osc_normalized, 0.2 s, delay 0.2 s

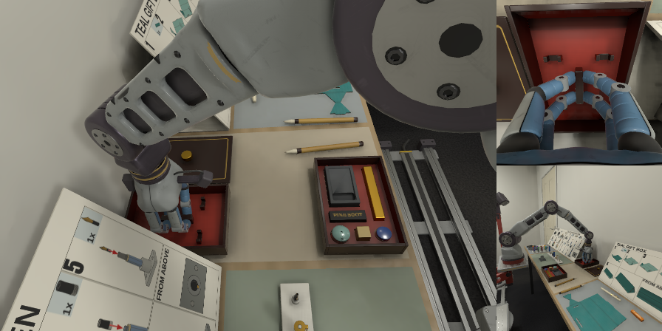R 883 -299 29, 0 0 -100, 0 100 0, 6, tips 18 -11 146, 18 11 146, -18 11 146, -18 -11 146. Base. Camera 703 7 566, 6 -62 -78, -100 0 -8

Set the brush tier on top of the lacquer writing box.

[0.005, -0.004, 0.046, 0.000, 0.000, 0.000, 1.00, 0.000, 0.000, 0.000, 0.000, 0.000, 0.000, 0.000, 0.000, 0.000, 0.000, 0.000, 0.000, 0.000, 0.000, 0.000]
